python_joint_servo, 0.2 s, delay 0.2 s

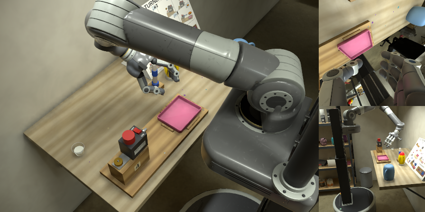R joints -22 68 -41 92 -9 84 74, 448 -156 178, -66 -27 -69, -28 -77 57, 49, tips 0 -39 175, 30 34 178, 0 34 178, -30 34 178. Torso joints 985. Base. Camera 2 567 1056, 36 -53 -77, -85 -52 -3
arm.servo_j([-0.379, 1.189, -0.721, 1.614, -0.164, 1.467, 1.292])
arm.gripper.move(0.049)
arm.move_thumb(0.000, -0.039, 0.175)
arm.move_index(0.030, 0.034, 0.178)
arm.move_middle(0.000, 0.034, 0.178)
arm.move_ring(-0.030, 0.034, 0.178)
torso.move(0.985)
base.move(0.000, 0.000, 0.000)

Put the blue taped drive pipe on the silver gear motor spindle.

arm.servo_j([-0.381, 1.282, -0.681, 1.446, -0.368, 1.616, 1.109])
arm.move_thumb(0.000, -0.038, 0.176)
arm.move_index(0.030, 0.035, 0.178)
arm.move_middle(0.000, 0.035, 0.178)
arm.move_ring(-0.030, 0.035, 0.178)
